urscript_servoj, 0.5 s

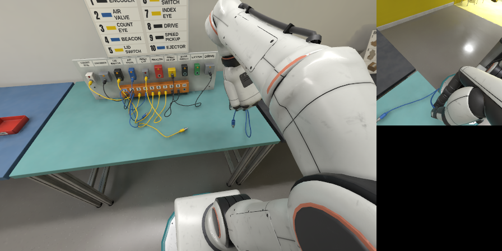R joints 0 -16 106 -65 122 122, 421 -121 1057, 46 -19 -87, -85 -39 -36, 0, tips 22 58 177, 23 74 179, 9 64 89, -14 61 79, -31 59 72. Torso joints 343. Base. Head -8 49. Camera 18 146 1407, 65 -9 -75, -14 -99 0
servoj([0.0052, -0.2811, 1.8462, -1.1329, 2.1229, 2.1279])
rq_move(255)
set_thumb([0.022, 0.058, 0.177])
set_index([0.023, 0.074, 0.179])
set_middle([0.009, 0.064, 0.089])
set_ring([-0.014, 0.061, 0.079])
set_little([-0.031, 0.059, 0.072])
set_torso([0.343])
set_base([0.000, 0.000, 0.0000])
set_head([-0.1355, 0.8489])

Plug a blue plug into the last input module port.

servoj([-0.0397, -0.1411, 1.7632, -1.0893, 2.0806, 2.2002])
set_thumb([0.024, 0.086, 0.167])
set_index([0.029, 0.046, 0.167])
set_middle([0.009, 0.064, 0.090])
set_base([0.000, 0.000, 0.0001])
set_head([-0.1330, 0.8487])
